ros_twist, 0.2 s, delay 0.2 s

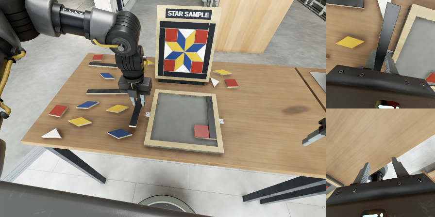R 380 -450 86, 0 1 -100, -39 -92 0, 62. L 500 164 63, 1 1 -100, 1 -100 -1, 26. Base. Head 8 52. Camera 125 10 524, 61 9 -79, 14 -99 0

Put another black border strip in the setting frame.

right_twist: {linear: {x: 0.000, y: 0.000, z: 0.000}, angular: {x: 0.00, y: 0.00, z: 0.00}}
right_gripper: {position: 0.062}
left_twist: {linear: {x: -0.039, y: -0.115, z: -0.025}, angular: {x: -0.02, y: 0.02, z: 0.02}}
left_gripper: {position: 0.022}
cmd_vel: {linear: {x: 0.000, y: 0.000}, angular: {z: 0.00}}
head: {pan: 0.00, tilt: 0.00}
